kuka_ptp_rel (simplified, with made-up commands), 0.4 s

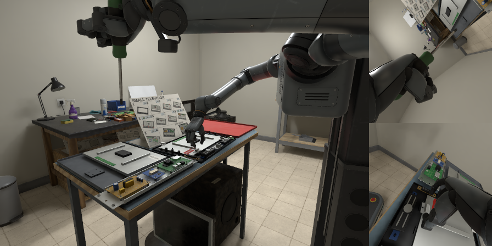R joints 55 68 -80 120 81 -35 -7, 466 -92 53, -11 2 -99, 36 93 -2, 34, tips 17 11 115, 27 78 112, 6 44 75, -13 40 67. L joints 120 144 -120 116 -44 21 41, 514 492 453, 88 45 -12, -44 89 13, 0, tips 23 -35 94, 25 -44 66, 6 -38 66, -13 -38 60. Torso joints 728. Base. Camera 195 796 370, 34 -91 -22, -94 -35 -1

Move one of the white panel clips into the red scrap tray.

R: PTP_REL {A1 1.06, A2 -4.17, A3 2.68, A4 -9.08, A5 16.96, A6 -6.72, A7 -14.36}
R: GRIP(27.5)
R: SET_thumb({thumb_x 0.4, thumb_y 1.9, thumb_z -0.2})
R: SET_index({index_x 0.4, index_y -2.1, index_z -0.8})
